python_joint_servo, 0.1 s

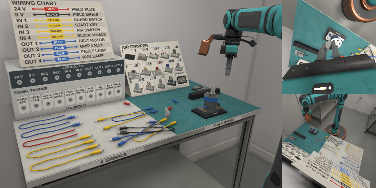R joints 9 -6 100 0 86 -72, 585 -86 206, 1 -1 -100, -89 46 -1, 17. Base. Camera -397 497 485, 92 -17 -35, -17 -98 2
arm.servo_j([0.158, -0.113, 1.738, -0.008, 1.508, -1.250])
arm.gripper.move(0.017)
base.move(0.000, 0.000, 0.000)

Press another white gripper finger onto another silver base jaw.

arm.servo_j([0.040, -0.108, 1.746, 0.002, 1.504, -1.421])
arm.gripper.move(0.008)
